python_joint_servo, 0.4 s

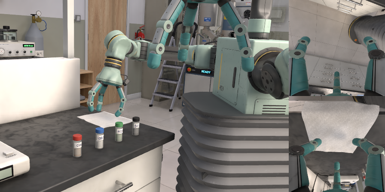R joints 89 39 -81 113 -126 100 118, 498 -116 900, 20 21 -96, -27 95 15, 90, tips 0 -53 146, 46 27 147, -46 27 146. L joints 161 65 -127 101 -120 150 -118, 338 422 1136, 0 0 -100, 0 -100 0, 142, tips 0 82 147, 71 -41 147, -71 -41 147. Torso joints 262. Camera 471 888 1177, -11 -97 -22, -99 11 5
right.servo_j([1.561, 0.679, -1.419, 1.967, -2.192, 1.741, 2.063])
right.gripper.move(0.090)
right.move_thumb(0.000, -0.053, 0.146)
right.move_index(0.046, 0.027, 0.147)
right.move_middle(-0.046, 0.027, 0.146)
left.servo_j([2.813, 1.135, -2.218, 1.771, -2.090, 2.620, -2.061])
left.gripper.move(0.142)
left.move_thumb(0.000, 0.082, 0.147)
left.move_index(0.071, -0.041, 0.147)
left.move_middle(-0.071, -0.041, 0.147)
torso.move(0.262)

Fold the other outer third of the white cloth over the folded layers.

right.servo_j([1.623, 0.562, -1.561, 1.810, -2.146, 1.924, 1.991])
right.gripper.move(0.091)
right.move_thumb(0.000, -0.053, 0.147)
right.move_index(0.046, 0.026, 0.147)
right.move_middle(-0.046, 0.028, 0.146)
